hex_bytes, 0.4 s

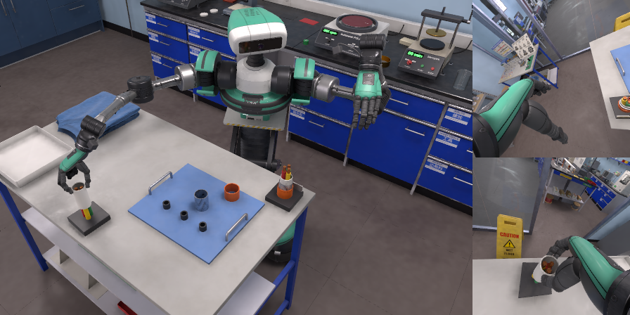R -543 940 970, 11 97 -22, -91 1 -42, 39, tips 15 19 124, 24 72 125, 6 72 125, -10 43 56, -22 42 51. L 378 687 1035, 0 100 0, 19 0 98, 96, tips 15 12 123, 21 -106 124, 4 -106 125, -13 -107 122, -28 -104 102. Base. Camera 1932, 0 64 77, 100 0 0

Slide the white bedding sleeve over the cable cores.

75D819A4B800800800C0E800800800800800800800800800800800800800800800800800800800800800000800800800800800800800800800800800800800800800800800800
